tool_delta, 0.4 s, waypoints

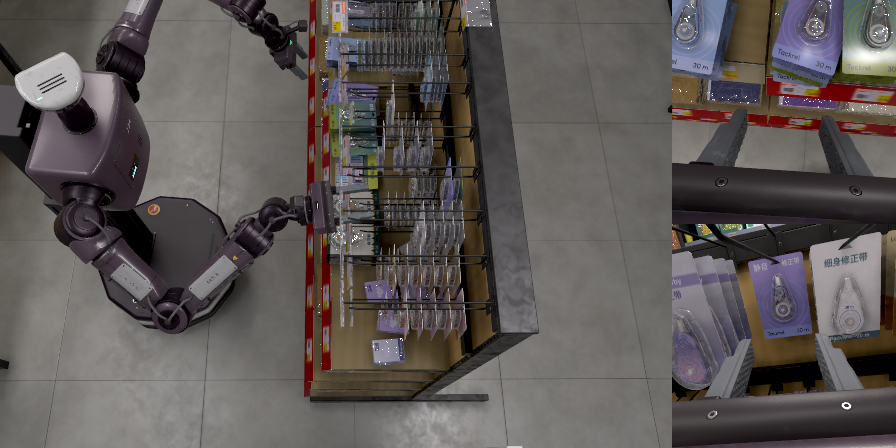R 86 1234 539, 99 -13 10, 11 8 -99, 54. L -74 1485 1089, 49 87 0, 1 0 -100, 64. Base. Camera 2490, 2 93 37, 100 -2 0

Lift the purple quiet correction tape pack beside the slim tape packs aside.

R489495601500500500500 L500500500 B500500500
